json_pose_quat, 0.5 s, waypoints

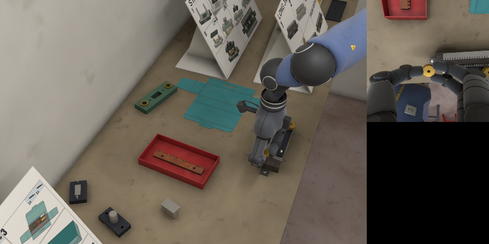R 500 -58 83, 0 1 -100, 22 -98 -1, 16, tips 0 -21 159, 15 19 160, -15 16 159. Base. Camera 86 670 987, 50 -52 -69, -73 -69 -1
{"arm": {"position": [0.500, -0.058, 0.083], "rotation": [0.005, -0.994, -0.110, -0.001], "gripper": 0.016, "thumb": [0.000, -0.021, 0.159], "index": [0.015, 0.019, 0.160], "middle": [-0.015, 0.016, 0.159]}, "base": [0.000, 0.000, 0.000]}

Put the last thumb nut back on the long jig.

{"arm": {"position": [0.498, -0.108, 0.083], "rotation": [0.001, -0.954, -0.298, -0.001], "gripper": 0.001, "thumb": [0.000, -0.015, 0.156], "index": [0.015, 0.013, 0.157], "middle": [-0.015, 0.012, 0.158]}, "base": [0.000, 0.000, -0.001]}
